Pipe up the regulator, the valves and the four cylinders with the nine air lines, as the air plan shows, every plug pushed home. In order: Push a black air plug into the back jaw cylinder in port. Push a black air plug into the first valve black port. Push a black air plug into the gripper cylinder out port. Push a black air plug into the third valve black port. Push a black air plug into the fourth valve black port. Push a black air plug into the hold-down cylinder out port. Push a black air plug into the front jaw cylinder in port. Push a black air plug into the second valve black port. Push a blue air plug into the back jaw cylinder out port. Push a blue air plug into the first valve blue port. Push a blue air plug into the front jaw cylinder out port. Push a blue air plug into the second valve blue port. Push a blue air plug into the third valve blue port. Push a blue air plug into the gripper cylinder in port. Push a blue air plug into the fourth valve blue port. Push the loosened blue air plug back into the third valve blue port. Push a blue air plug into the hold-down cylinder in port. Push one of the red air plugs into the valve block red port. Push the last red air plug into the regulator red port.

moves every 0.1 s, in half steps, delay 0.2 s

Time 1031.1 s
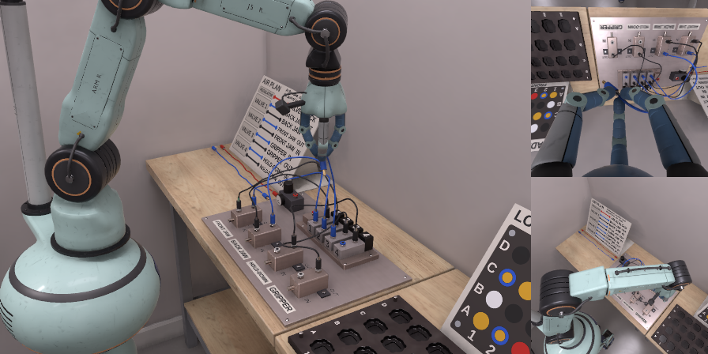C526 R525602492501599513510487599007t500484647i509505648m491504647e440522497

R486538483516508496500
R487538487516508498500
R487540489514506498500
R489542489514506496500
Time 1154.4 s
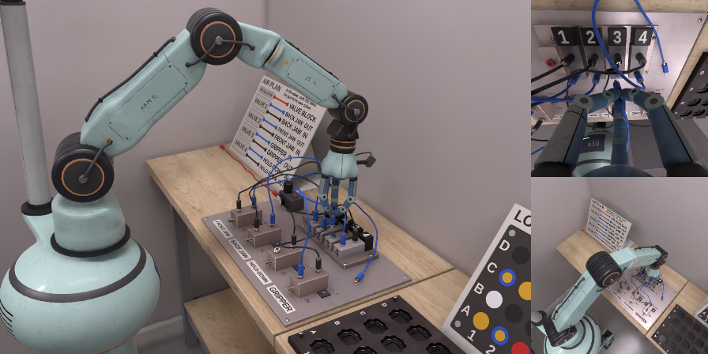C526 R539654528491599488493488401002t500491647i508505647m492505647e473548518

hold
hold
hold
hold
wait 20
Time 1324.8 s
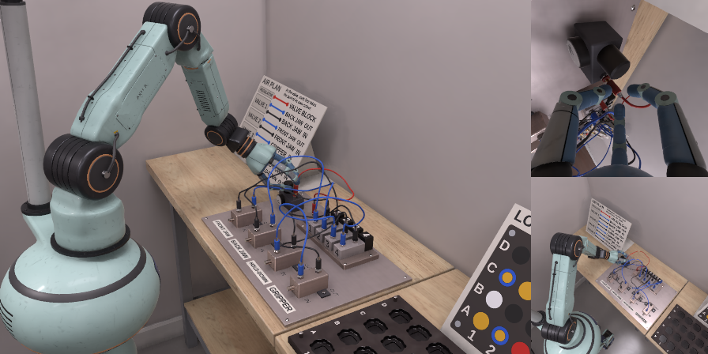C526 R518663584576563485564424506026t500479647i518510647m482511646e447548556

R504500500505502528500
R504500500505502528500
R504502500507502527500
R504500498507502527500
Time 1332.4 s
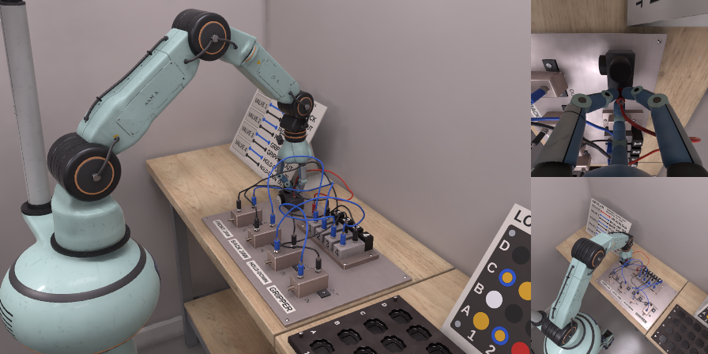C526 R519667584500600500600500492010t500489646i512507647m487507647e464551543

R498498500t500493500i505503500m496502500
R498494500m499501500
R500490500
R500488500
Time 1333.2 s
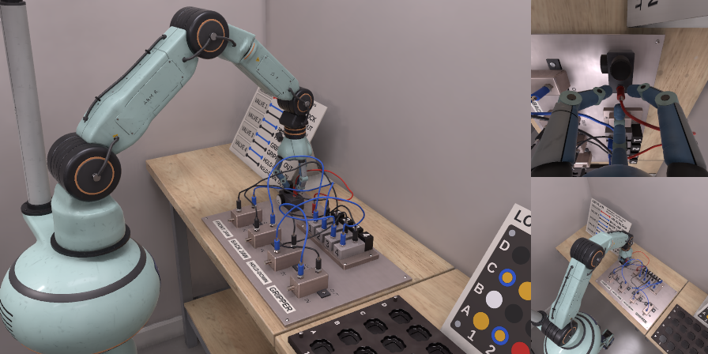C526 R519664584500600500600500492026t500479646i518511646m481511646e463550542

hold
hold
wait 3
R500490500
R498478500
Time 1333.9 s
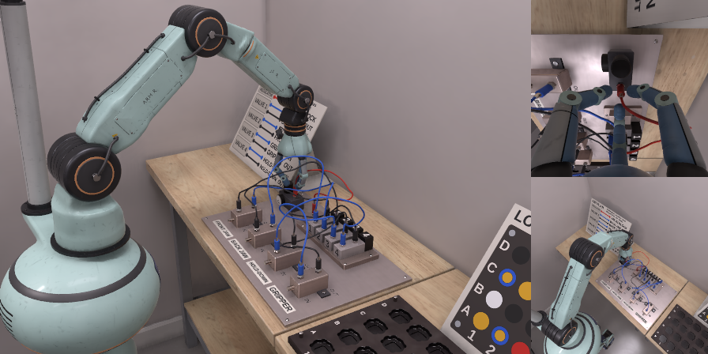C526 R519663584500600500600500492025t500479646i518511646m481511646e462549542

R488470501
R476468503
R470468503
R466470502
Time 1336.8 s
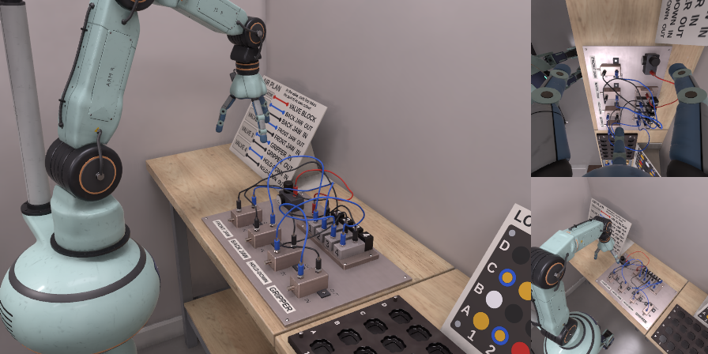C526 R488618578500600500600500492142t500418646i571541647m429541647e430521522

hold
hold
hold
hold
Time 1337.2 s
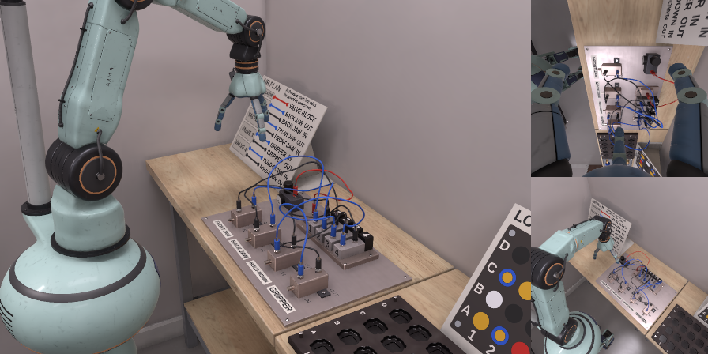C526 R488618578500600500600500492142t500418646i571541647m429541646e430521522

hold
hold
hold
hold
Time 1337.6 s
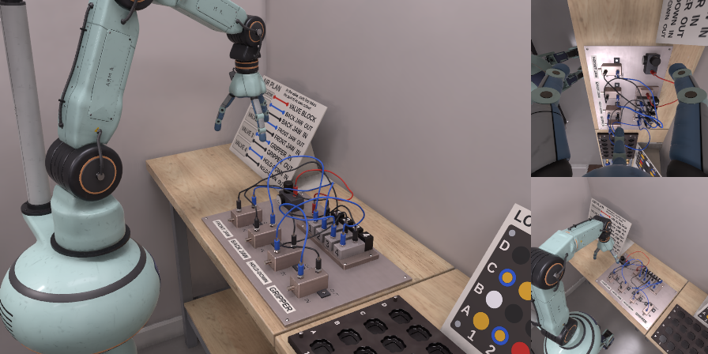C526 R488618578500600500600500492142t500418646i571541647m429541646e430521522

done
